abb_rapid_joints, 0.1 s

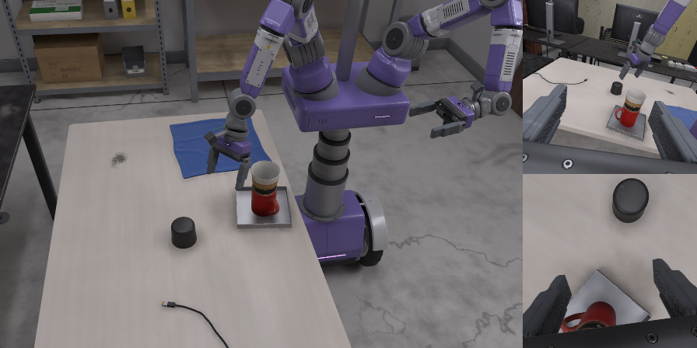R joints -3 33 -53 120 -123 -10 -47, 358 -469 192, 22 -24 -95, -73 -68 0, 94. L joints 17 31 -2 121 69 73 27, 410 70 370, 14 -98 -10, -99 -14 1, 94. Torso joints 255. Camera 1356 -605 1084, -73 18 -66, 20 98 5
T_ROB_R: MoveAbsJ [-3.1,32.7,-53.1,120.4,-122.7,-9.7,-47.1], vmax, fine, tool0;
T_ROB_R: g_MoveTo 94.0;
T_ROB_L: MoveAbsJ [16.6,30.5,-2.5,120.7,69.4,73.1,27.0], vmax, fine, tool0;
T_ROB_L: g_MoveTo 94.0;
Set_torso [254.9];

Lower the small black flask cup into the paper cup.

T_ROB_R: MoveAbsJ [5.8,38.1,-49.6,111.4,-120.7,-13.8,-49.7], vmax, fine, tool0;
